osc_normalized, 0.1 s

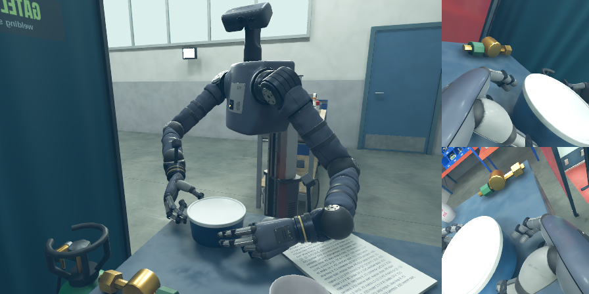R 400 296 993, -49 77 -41, 87 43 -24, 70, tips 15 4 125, 24 89 125, 6 90 125, -10 40 66, -21 39 60. L 334 453 990, 38 -83 -42, -93 -36 -12, 92, tips 15 7 125, 24 -100 125, 7 -101 126, -10 -40 66, -21 -39 60. Camera 596 977 1356, -37 -89 -25, -92 39 -1

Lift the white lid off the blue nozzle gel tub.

[-0.015, 0.024, -0.001, 0.000, 0.000, 0.000, -0.47, 0.000, 0.000, 0.000, 0.000, 0.000, 0.000, 0.000, 0.000, 0.000, 0.000, 0.000, 0.000, 0.000, 0.000, 0.000, 0.013, -0.025, -0.004, 0.000, 0.000, 0.000, -0.92, 0.000, 0.000, 0.000, 0.000, 0.000, 0.000, 0.000, 0.000, 0.000, 0.000, 0.000, 0.000, 0.000, 0.000, 0.000]
